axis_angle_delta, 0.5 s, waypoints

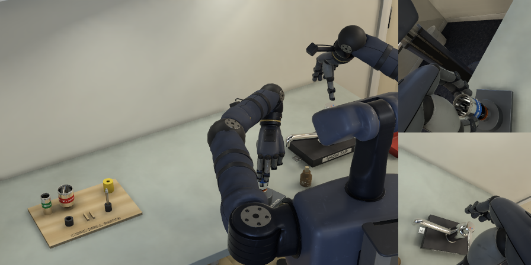R 640 -161 1171, 0 0 -100, 100 0 0, 96, tips 15 -12 123, 21 106 124, 4 106 125, -13 107 122, -28 104 102. L 538 48 971, -1 2 -100, 96 -29 -2, 32, tips 15 -23 124, 24 -69 125, 6 -70 126, -10 -42 56, -22 -42 51. Camera -918 562 2101, 82 -19 -54, -23 -97 -1

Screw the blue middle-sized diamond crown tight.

right position: 0.0 0.0 0.0; thumb: 0.0 0.0 0.0
left position: 0.0 0.0 -0.1; rotation: 0.01 0.00 1.00 46.3; gripper: 4.6; thumb: 0.0 0.6 0.0; index: 0.0 -0.9 0.0; middle: 0.0 -0.7 0.0; ring: 0.0 0.1 0.6; little: 0.1 0.2 0.5
